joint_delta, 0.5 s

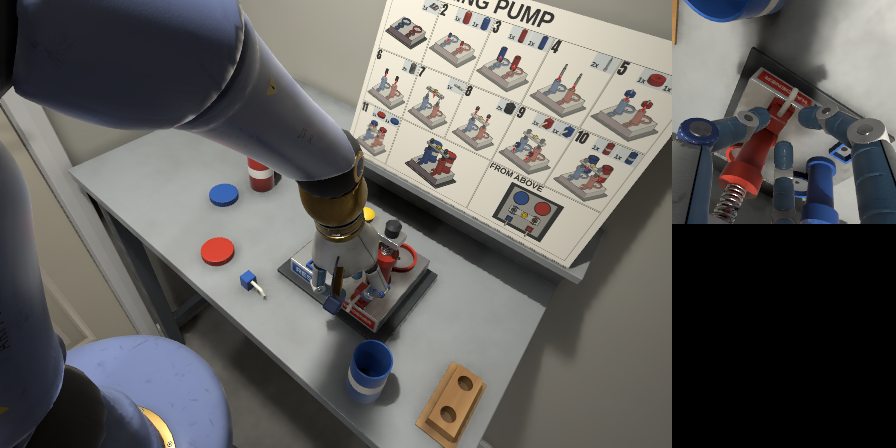R joints 57 11 49 130 -28 33 -72, 423 -106 100, 18 -15 -97, 11 98 -13, 29, tips 0 -22 147, 20 11 147, -20 11 146. Torso joints 530. Base. Camera 105 -231 589, 61 32 -73, 54 -84 8

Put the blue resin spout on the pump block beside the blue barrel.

R618521635505448519549507t500497500i503502500m498502500
